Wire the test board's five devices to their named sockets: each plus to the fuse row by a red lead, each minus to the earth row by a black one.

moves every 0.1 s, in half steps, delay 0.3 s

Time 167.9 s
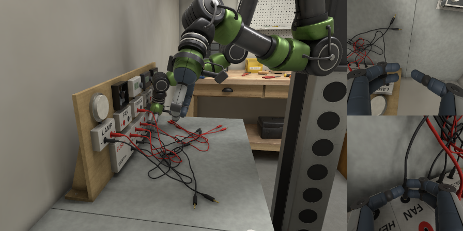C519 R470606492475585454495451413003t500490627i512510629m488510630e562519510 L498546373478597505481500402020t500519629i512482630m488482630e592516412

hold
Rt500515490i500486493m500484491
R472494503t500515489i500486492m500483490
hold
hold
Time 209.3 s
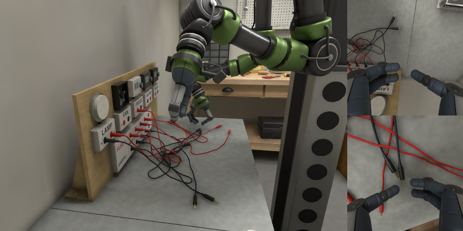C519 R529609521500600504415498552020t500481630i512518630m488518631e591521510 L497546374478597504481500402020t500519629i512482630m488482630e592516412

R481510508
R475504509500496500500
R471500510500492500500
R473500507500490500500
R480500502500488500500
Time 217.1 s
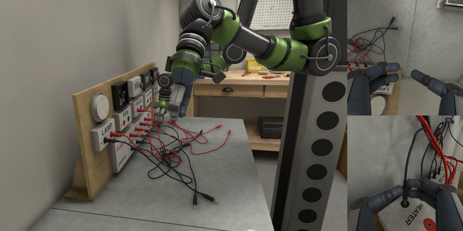C519 R477605506480569430498428430005t500488628i512510630m488510630e566519516 L497546374478598504481500402020t500519629i512482630m488482630e592516412

R494500501
R492500502
R492500502500500502500
R490500500
R492498500500502502500
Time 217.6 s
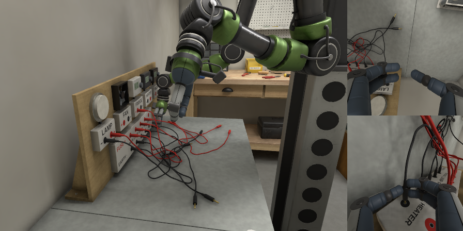C519 R476605506480569430498428430005t500488628i512510630m488510630e564519516 L497546374478597504481500402020t500519629i512482630m488482630e592516412

hold
hold
hold
Rt500511494i500492496m500490495
R498498500500500502500t500515489i500488492m500486492
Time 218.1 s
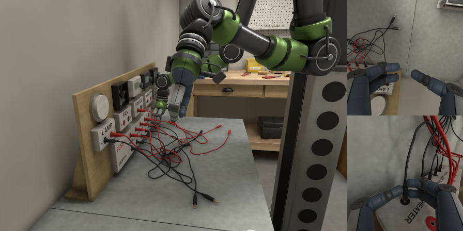C519 R474605506478569431498429430005t500488628i512510630m488510630e563519516 L497546374478597504481500402020t500519629i512482630m488482630e592516412

R494498503501502504500t500516489i500487492
R491498504501504504500
R489498504501506506500
R484498503501506506500
R482496503502506508500
R480496504502506508500
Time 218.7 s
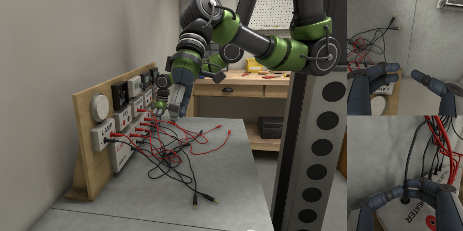C519 R474605507476568431498429430004t500490627i512510630m488510630e563519516 L497546374478597504481500402020t500519629i512482630m488482630e592516412

R481496506
R479496506
R475496507
R475496507500502502500
hold
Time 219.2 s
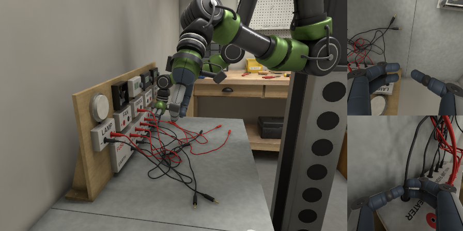C519 R472605507472568432498429429004t500490627i512511630m488511631e564519516 L497546373478597504481500402020t500519629i512482630m488482630e592516412

hold
hold
R487496505t500513491i500487493
R496496503t500507496i500493496m500492495
R498496502t500497501i500502499m500501498
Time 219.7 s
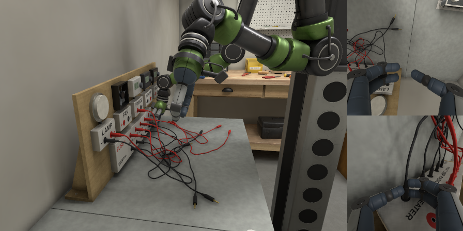C519 R472606507471568433498429429004t500490626i512511630m488511631e564519516 L498546373478597505481500402020t500519629i512482630m488482630e592516412

R499494504t500491503i500507501m500507500
R507484513t500490503i500507501m500507500
R523472526502500500500i500506501
R542460539512512498500t500497501i500502500m500502500
R557454550526524495500
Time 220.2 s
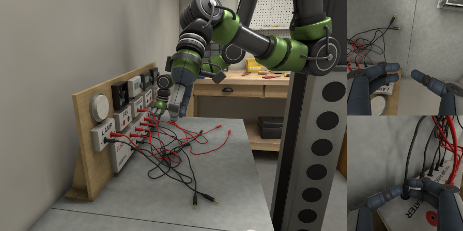C519 R471605508470568433498429429016t500483629i512516630m488516631e565519516 L497546374478598504481500402020t500519629i512482630m488482630e592516412

R565454563540540488500t500501500
R569458572552550482500
R565470583557558477500
R557486593558562475500
R543504598557562471500
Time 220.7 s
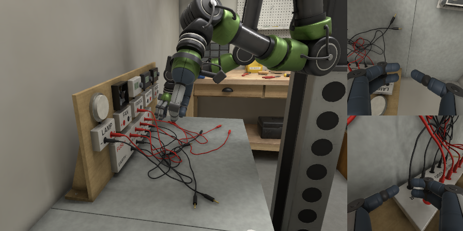C519 R482597519464580452481444419021t500481630i512518631m488518631e580521513 L497546374478597504481500402020t500519629i512482630m488482630e592516412

R531518596553558467500
R520524584545550469500
R513524569535542473500
R509516545523528481500
R505508524
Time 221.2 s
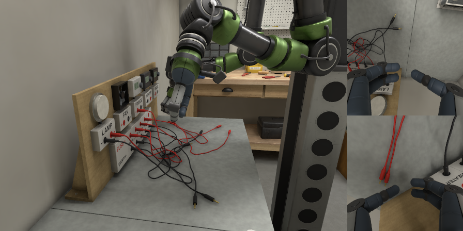C519 R491598538473596500440483422020t500481630i512518631m488518631e579521513 L497546374478597504481500402020t500519629i512482630m488482630e592516412

hold
hold
hold
hold
hold
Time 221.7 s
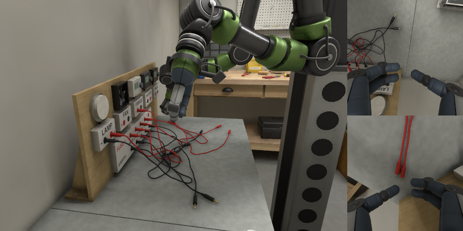C519 R492600544481597512430495429020t500481630i512518631m488518631e572520514 L497546374478597504481500402020t500519629i512482630m488482630e592516412

hold
R502500498
hold
hold
hold
R492510510501504504500
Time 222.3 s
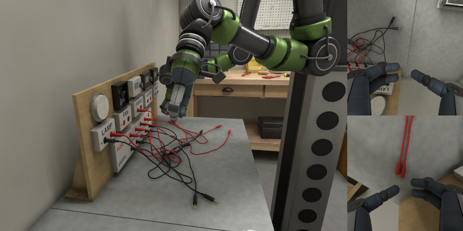C519 R492600544481597512430496429020t500481630i512518631m488518631e572520514 L497546374478597504481500402020t500519629i512482630m488482630e592516412

R480522522503508507500
R468536535504514511500
R463544542507516513500
R468550537504516511500
R479550527504512509500
R489542514
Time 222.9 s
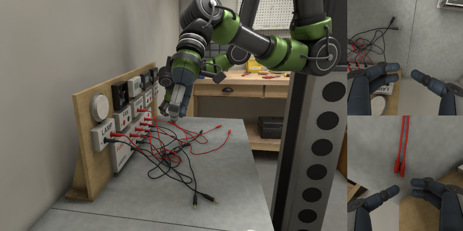C519 R488604548478596515427494432020t500481630i512518631m488518631e566519515 L497546374478597504481500402020t500519629i512482630m488482630e592516412

R499534504
R505520493
R513512483
R514504477
R517502474
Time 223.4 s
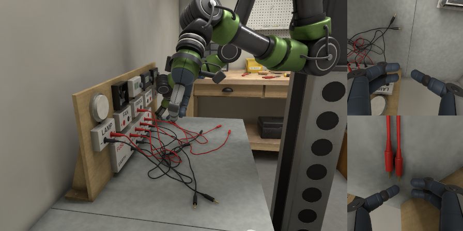C519 R484613552475595518423492437020t500481630i512518631m488518631e560518516 L497546374478597504481500402020t500519629i512482630m488482630e592516412

R515502481
R510502488
Rt500498501
hold
hold
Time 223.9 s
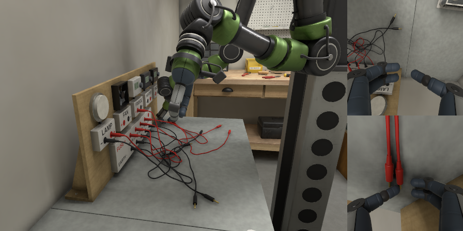C519 R487614548475595519423492437019t500482629i512518631m488518631e562518515 L497546373478597504481500402020t500519629i512482630m488482630e592516412

R508502498t500489501i500508500m500508500
R514500499t500483501i500512500m500512500
R518500499t500482500i500510500
R520500500t500485500
R520500500
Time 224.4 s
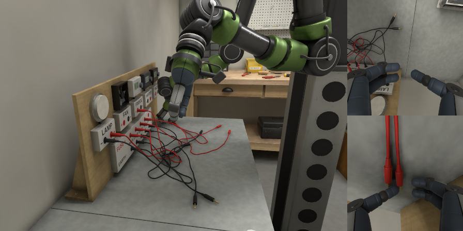C519 R487614548475595518423492437032t500475629i512524631m488524631e563519515 L497546373478597504481500402020t500519629i512482630m488482630e592516412

R518500501t500494501
R518500501t500497501
R518500501
Rt500499502
Rt500500502
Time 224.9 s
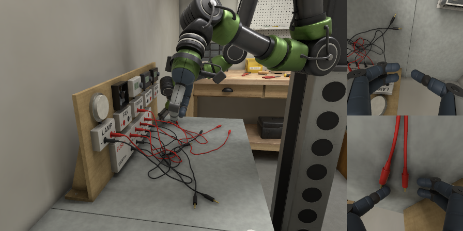C519 R490614548475595518423492437049t500464629i512530631m488530631e566519515 L497546374478597504481500402020t500519629i512482630m488482630e592516412

Rt500501502
Rt500502501
R504502499t500502501
Rt500503501
R503502495498500498500t500509500i500492500m500491500
R504502491495500495500t500512499i500488500m500488500
R504502489494500491500t500511499
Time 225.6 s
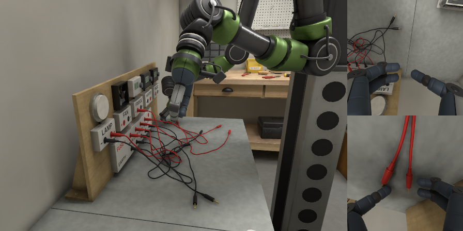C519 R492613548475595519423492437047t500466630i512530631m488530631e568520514 L497546374478597504481500402020t500519629i512482630m488482630e592516412

R504502487493500487500t500506500i500495500
R504500487493500485500t500501500i500499500m500499500
R506500487491502485500t500504498i500497499m500497499
R506500487491502485500t500507496i500494497m500494497
R506500487491502485500t500509495i500493497m500493497
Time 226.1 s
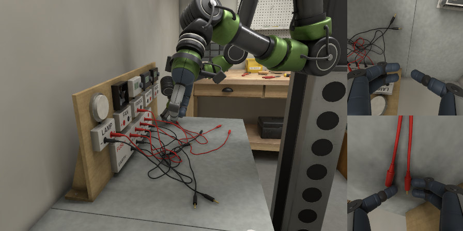C519 R492614546480597516423494437023t500478629i512519631m488519631e565519515 L497546374478598504481500402020t500519629i512482630m488482630e592516412

R506500487493500485500t500499502i500502501m500502501
R506500487493500485500i500504502m500504502
R504502489493500487500
R505508493
R502508498
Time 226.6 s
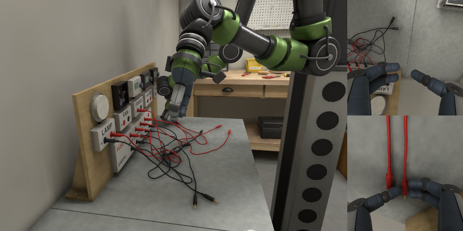C519 R493614544490599510422499438014t500484627i512515629m488515629e559518515 L497546374478597504481500402020t500519629i512482630m488482630e592516412

R504508499
hold
hold
hold
Rt500504501i500496501m500495500
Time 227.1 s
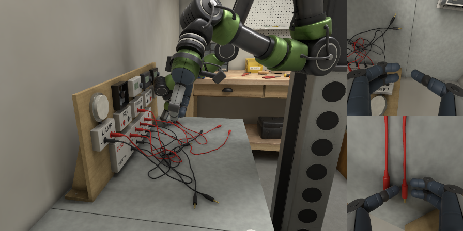C519 R494615542495600508422501438019t500481629i512518630m488518630e557517516 L497546373478597504481500402020t500519629i512482630m488482630e592516412

hold
Rt500504501i500496501m500495500
Rt500504501i500496501m500495500
Rt500504501i500496501m500495500
Rt500504501i500496501m500495500
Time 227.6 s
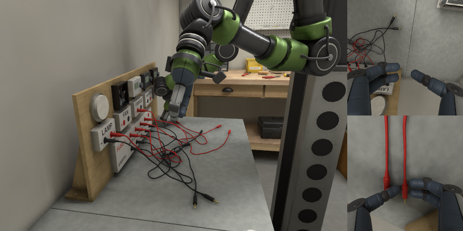C519 R494615542495600508422502438013t500484629i512515630m488514630e556517516 L497546373478597504481500402020t500519629i512482630m488482630e592516412

Rt500499501i500498501m500501500
Rt500503498i500498499m500497498
Rt500507496i500495497m500494496
Rt500510494i500493496m500491495
Ri500494497m500492496
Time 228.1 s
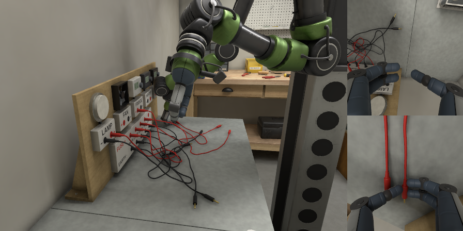C519 R494615542495600508422501438007t500487629i512511631m488511631e557517516 L497546373478597504481500402020t500519629i512482630m488482630e592516412

hold
Rt500508496
hold
hold
R506492497
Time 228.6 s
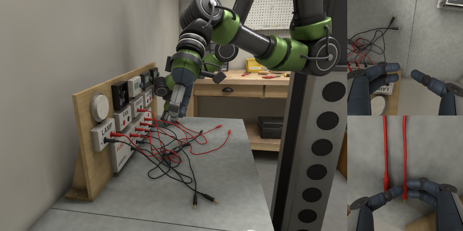C519 R494615542495600508422501438004t500489627i512510629m488510630e557517516 L497546373478597504481500402020t500519629i512482630m488482630e592516412

R509478492500498500500
R511460482498490502500
R513442471497480505500
R516428456492464510500
R516420444488452512500
R509420431486442513500
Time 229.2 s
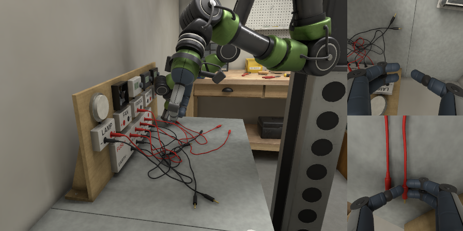C519 R494612541495600507423500436004t500489627i512511629m488510630e563519515 L497546374478598504481500402020t500519629i512482630m488482630e592516412

R499424421484438513500
R485434413484438511500
R474444409481438510500
R462456408481438508500
R456468411481440508500
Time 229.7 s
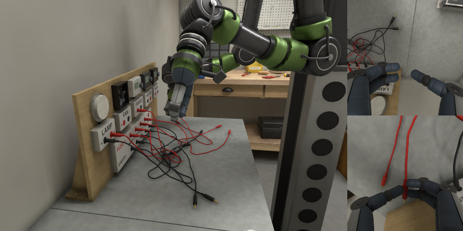C519 R496596528486599495451489414004t500489627i512511629m488510630e580521512 L497546373478597504481500402020t500519629i512482630m488482630e592516412

R449484424485454505500
R446502441489468504500
R450514465
R462520481496492501500
R476516492
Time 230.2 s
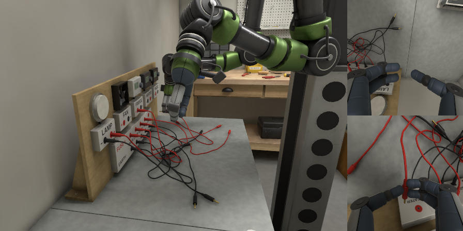C519 R487589510487597478488477403004t500489627i512511629m488510630e577521511 L497546373478597504481500402020t500519629i512482630m488482630e592516412

hold
hold
hold
hold
hold
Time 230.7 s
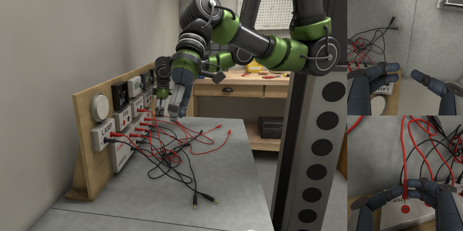C519 R481592506488596475493474404004t500489627i512511629m488510630e572520511 L497546374478598504481500402020t500519629i512482630m488482630e592516412

hold
R500496500
R498492500500500502500
R494490501501500504500
R494488503499500506500
R493492503
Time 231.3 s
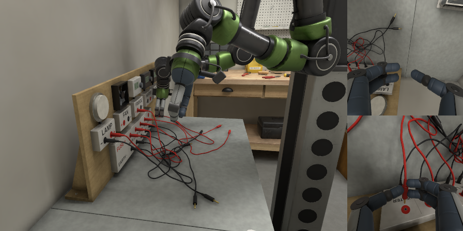C519 R481592507487596475493474404004t500489627i512511629m488510630e571520511 L497546373478598504481500402020t500519629i512482630m488482630e592516412

R491496504
R488500502
R488502500
R490504500
R492504500
